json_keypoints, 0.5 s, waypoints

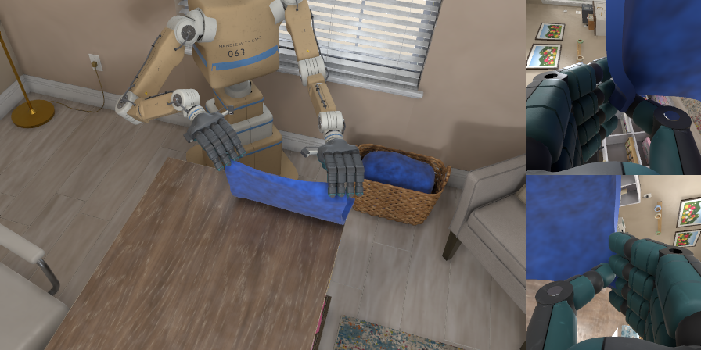R 682 -336 1015, 95 16 -26, 28 -16 94, 0, tips 0 -11 178, 43 5 183, 14 5 183, -14 5 183, -43 5 183. L 942 -69 986, 91 -36 -19, -20 0 -98, 0, tips 0 13 180, 43 -5 183, 14 -5 183, -14 -5 183, -43 -5 183. Camera 1728 -751 2145, -61 31 -73, 45 89 0
{"right": {"points": [567.5, -355.2, 1046.1, 679.0, -334.8, 1005.4, 684.7, -338.0, 1024.3], "thumb": [0.0, -10.8, 178.4], "index": [42.7, 4.7, 183.2], "middle": [14.2, 4.7, 183.2], "ring": [-14.2, 4.8, 183.2], "little": [-42.7, 4.7, 183.1]}, "left": {"points": [832.6, -25.6, 1009.1, 940.2, -68.9, 976.7, 944.2, -69.0, 996.3], "thumb": [0.0, 12.8, 179.8], "index": [42.7, -4.7, 183.1], "middle": [14.2, -4.8, 183.1], "ring": [-14.2, -4.7, 183.1], "little": [-42.7, -4.7, 183.1]}}

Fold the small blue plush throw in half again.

{"right": {"points": [567.4, -354.5, 1034.5, 678.9, -334.3, 994.0, 684.6, -337.4, 1013.0], "thumb": [0.0, 10.0, 168.1], "index": [42.7, -4.6, 178.9], "middle": [14.2, -4.8, 179.1], "ring": [-14.2, -4.8, 179.1], "little": [-42.7, -4.6, 178.9]}, "left": {"points": [832.7, -25.5, 997.8, 940.3, -68.5, 965.2, 944.3, -68.7, 984.7], "thumb": [0.0, -10.7, 167.3], "index": [42.7, 5.3, 178.3], "middle": [14.2, 5.2, 178.3], "ring": [-14.2, 5.3, 178.3], "little": [-42.7, 5.3, 178.3]}}
